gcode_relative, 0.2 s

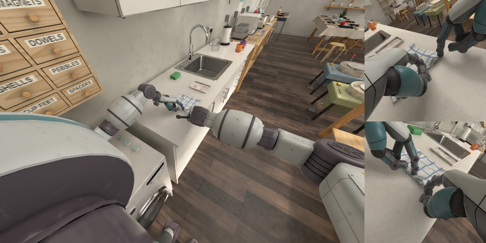R 594 286 914, 4 14 -99, 92 38 9, 0, tips 45 96 117, 40 137 149, 8 50 80. L 602 443 918, 3 -13 -99, -92 37 -8, 0, tips 44 -96 117, 40 -136 149, 7 -50 80. Head 33 49. Camera 110 43 1534, 55 36 -75, 54 -84 0

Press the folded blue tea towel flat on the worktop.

T1 G91 G1 X-0.2 Y-2.9 Z1.0
